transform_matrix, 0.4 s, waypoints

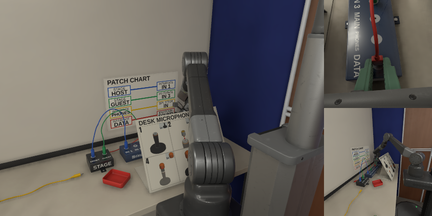R 605 -187 70, 0 68 -74, 100 0 1, 16. Base. Camera -358 388 631, 83 -45 -34, -48 -88 1
matrix: -0.005 1.000 0.005 0.605 0.737 0.000 0.676 -0.187 0.676 0.007 -0.737 0.070; gripper: 0.016
base: 0.000 0.000 0.000

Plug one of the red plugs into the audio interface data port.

matrix: -0.004 1.000 0.005 0.605 0.740 -0.001 0.672 -0.187 0.672 0.007 -0.740 0.065; gripper: 0.008
base: 0.000 0.000 0.001
